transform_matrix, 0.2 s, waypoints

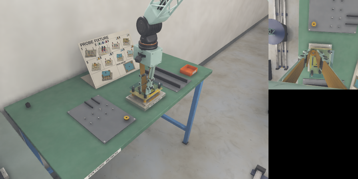R 806 -134 123, 0 0 -100, 100 -7 0, 25. Base. Camera 277 534 710, 55 -60 -57, -73 -68 1
matrix: 0.070 0.998 0.001 0.806 0.998 -0.070 -0.002 -0.134 -0.002 0.002 -1.000 0.123; gripper: 0.025
base: 0.000 0.000 0.000

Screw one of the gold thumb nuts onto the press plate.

matrix: 0.410 0.912 0.004 0.807 0.912 -0.410 -0.001 -0.132 0.001 0.004 -1.000 0.123; gripper: 0.013
